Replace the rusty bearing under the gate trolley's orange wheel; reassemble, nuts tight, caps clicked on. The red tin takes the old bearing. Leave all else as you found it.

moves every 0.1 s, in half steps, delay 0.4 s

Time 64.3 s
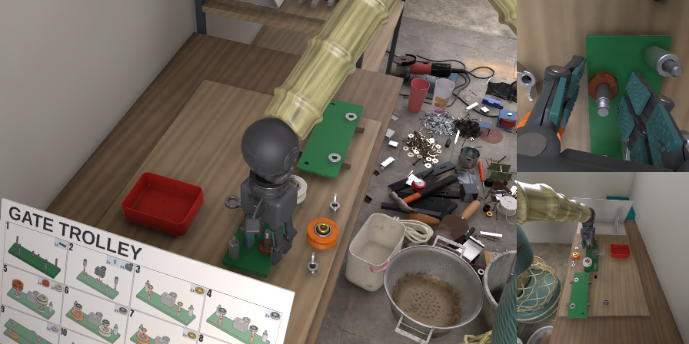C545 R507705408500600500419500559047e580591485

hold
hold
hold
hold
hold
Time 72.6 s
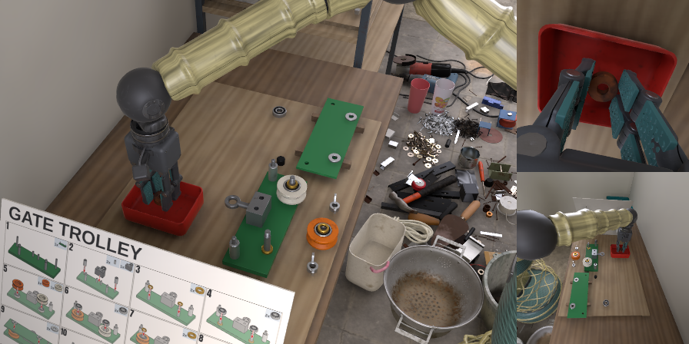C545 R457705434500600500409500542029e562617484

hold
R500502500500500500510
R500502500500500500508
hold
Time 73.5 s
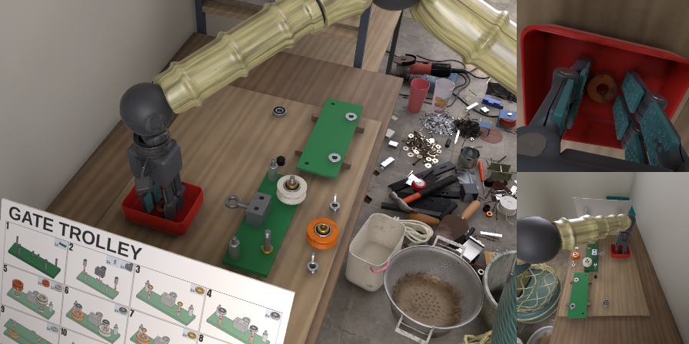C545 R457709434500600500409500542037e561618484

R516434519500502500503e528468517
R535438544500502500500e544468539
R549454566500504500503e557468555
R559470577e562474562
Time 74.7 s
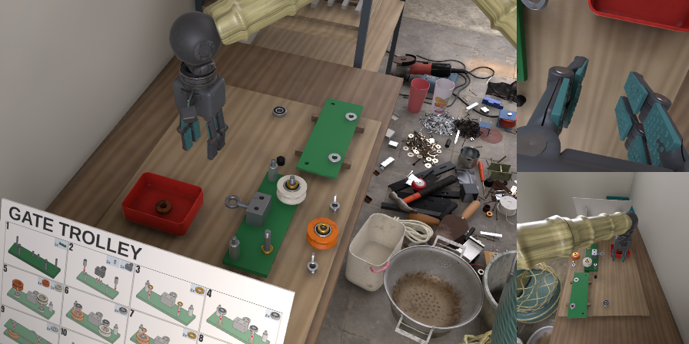C545 R479691463499600500411499546043e590606509

R562514580e570510548
R562516582500502498500e569512544
R562518580500504498503e569514542
R556516575e566516539
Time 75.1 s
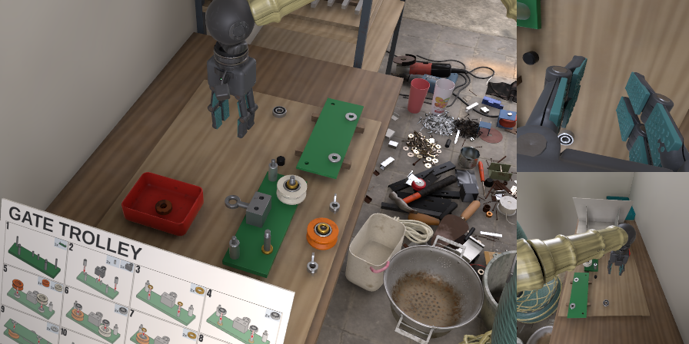C545 R493693481500600500412500548046e605607521

R551516566e559514532
R537512548500502500500e542510521
R524508530e526506511
R510504512e509504504
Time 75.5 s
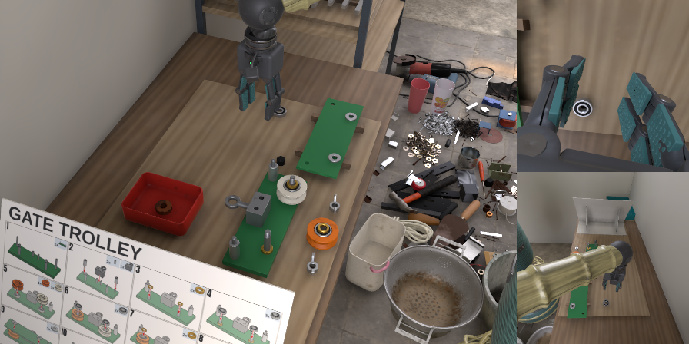C545 R506697498500600500413500550049e620610530

R502500502502500498500e500502502
Re498500500
hold
R500500500
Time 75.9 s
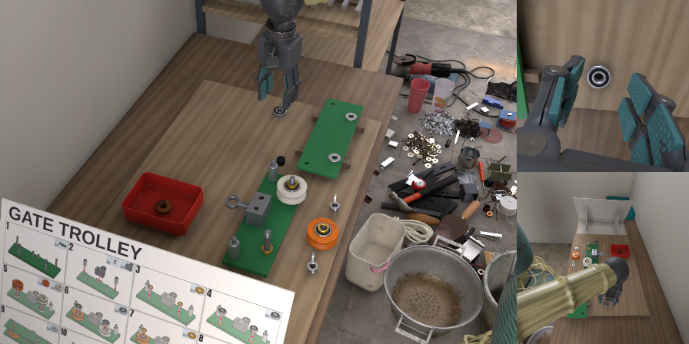C545 R513699508499600499414500551049e627612533

R502508498
R504518497500500500495
R504532497
R504542497
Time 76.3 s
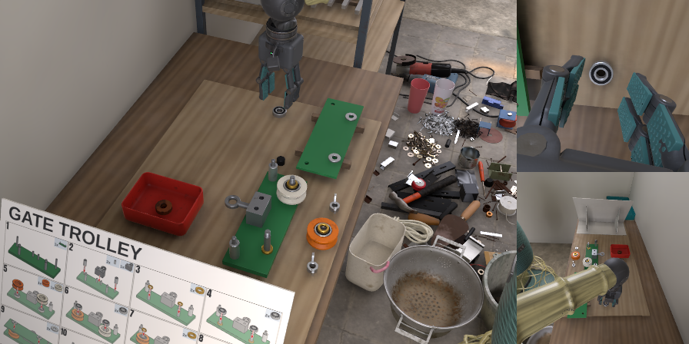C545 R514699508500600500414500551049e627612534

R502538498
R502524498
R500510498
hold
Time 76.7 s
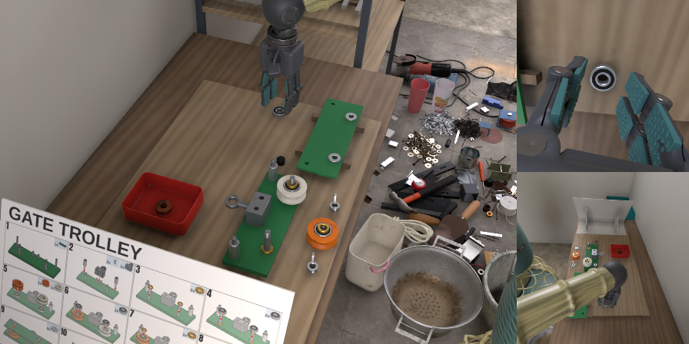C545 R514705508500600500414500551044e627613534

R500500500
hold
R500500498500500500464
hold
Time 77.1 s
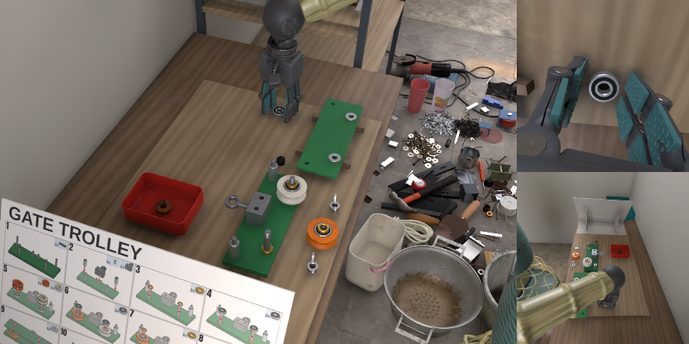C545 R514709508500600500414500551044e625615534

hold
hold
hold
R500498500
hold
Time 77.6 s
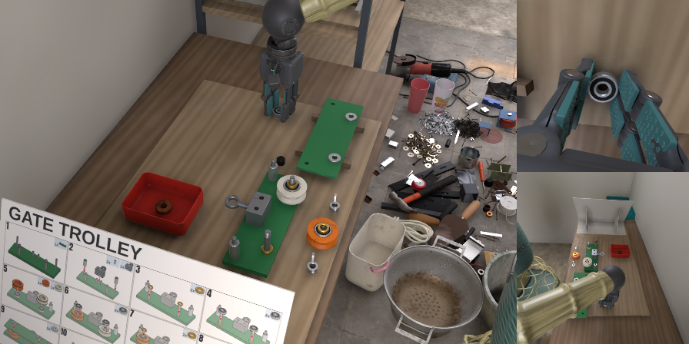C545 R514710508500600500414500551029e625615534

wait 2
R500486498
R501472492e506494499
R498456466500502500500e501484492
R495450440e492470481
R493452418500502500500e481462473
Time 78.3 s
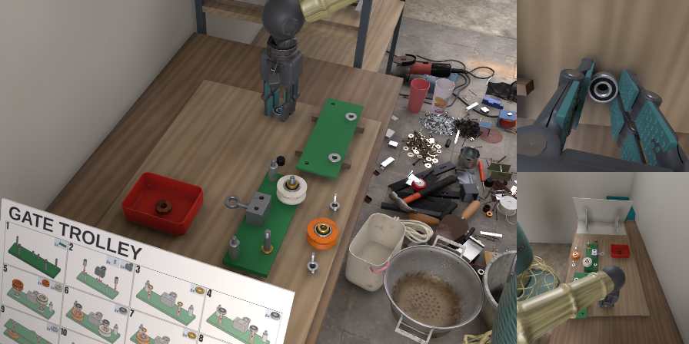C545 R514709508500600500414500551029e626614534

R493462406500504500500e472466471
R492472402e468468469
R492476400500502500500e463470466
R491478398500502500500e461470464
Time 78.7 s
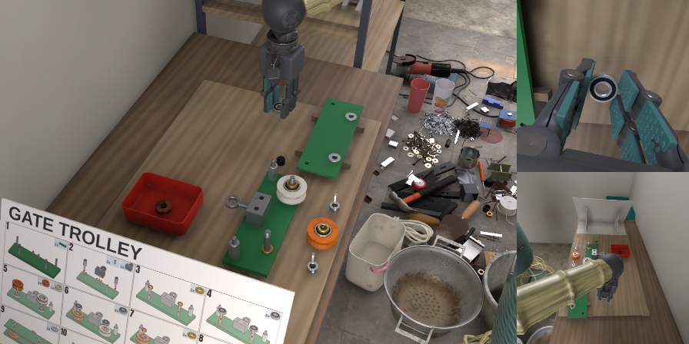C545 R513699496500600500415500552029e624608531

R491482398498504500500e459474463
R491486398498504500500e458474459
R493488398e455474455
R493488398500502500500e455474453
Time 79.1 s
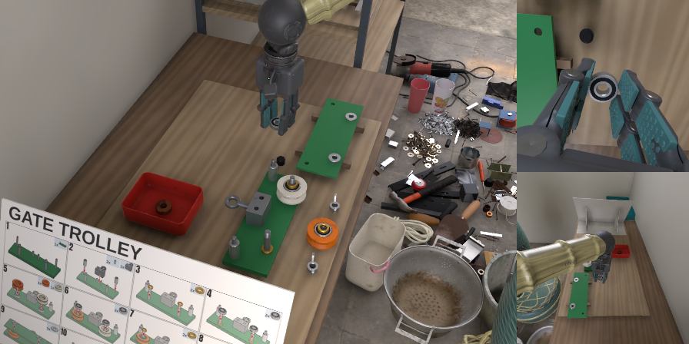C545 R512693474500600501416499554029e616601523

R493488398500504500500e452476452
R491492398e452478448
R491494396498502500500e451480446
R491496396498504500500e453482444
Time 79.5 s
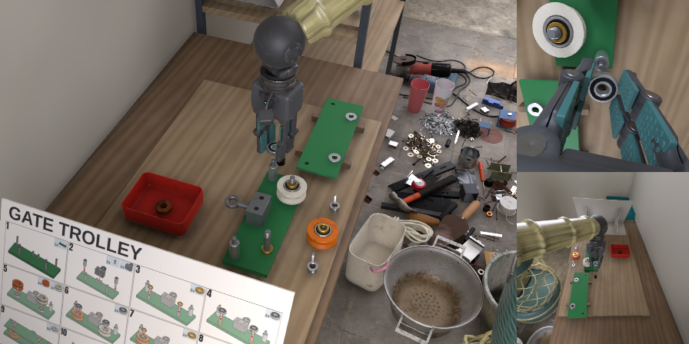C545 R510690452500600501417499556029e606595513

R491496398e453484442
R492498404500502500500e455486441
R494500412498502500500e459488444
R496504436498502500500e470494461
